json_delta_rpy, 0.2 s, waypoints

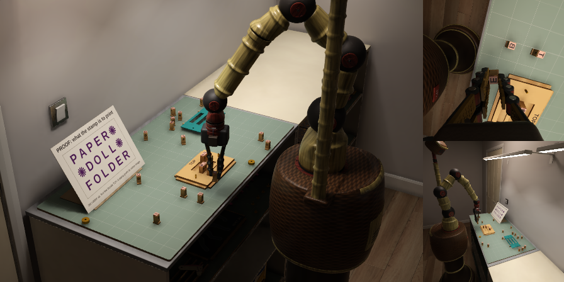R 365 159 1022, -1 0 -100, 95 31 -1, 15. Base. Camera -510 1759 2228, 42 -75 -51, -87 -49 0

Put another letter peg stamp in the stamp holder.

{"arm": {"position": {"x": 67.8, "y": -102.3, "z": -7.2}, "rotation": {"roll": -0.2, "pitch": -0.2, "yaw": -18.8}, "grip": 0.08}, "base": {"forward": 0.6, "left": 0.2, "turn_left": 0.0}}
